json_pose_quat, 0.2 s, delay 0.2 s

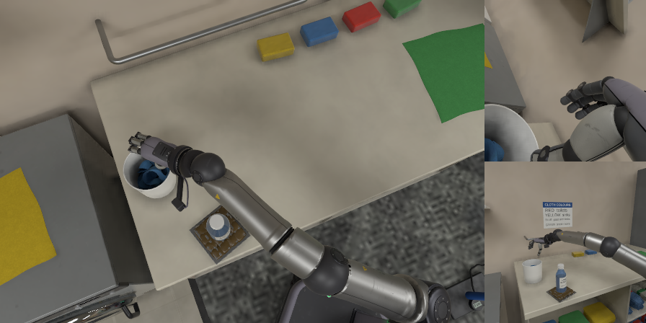R 763 -226 1098, 47 -4 -88, 88 -8 47, 61, tips 13 3 105, 18 76 106, 3 76 105, -10 76 102. Camera 460 -53 1877, 11 -30 -95, -93 -38 1
{"arm": {"position": [0.763, -0.226, 1.098], "rotation": [0.178, 0.717, 0.654, 0.162], "gripper": 0.061, "thumb": [0.013, 0.003, 0.105], "index": [0.018, 0.076, 0.106], "middle": [0.003, 0.076, 0.105], "ring": [-0.010, 0.076, 0.102]}}

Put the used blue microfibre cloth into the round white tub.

{"arm": {"position": [0.713, -0.262, 1.144], "rotation": [0.177, 0.717, 0.654, 0.162], "gripper": 0.081, "thumb": [0.013, -0.010, 0.104], "index": [0.018, 0.089, 0.105], "middle": [0.003, 0.089, 0.105], "ring": [-0.010, 0.090, 0.102]}}
